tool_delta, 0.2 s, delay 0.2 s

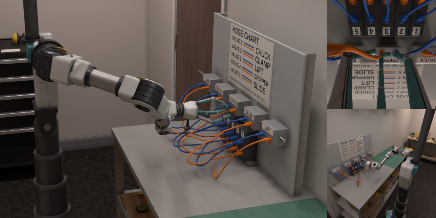R 276 810 2181, 95 12 28, -19 -49 85, 15, tips 0 -25 200, 5 7 198, -8 4 199. Base. Camera 1025, 0 34 94, 100 -1 0

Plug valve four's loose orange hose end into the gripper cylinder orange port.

R489510489501501500552t500483500i531514502m472517500 B500500500
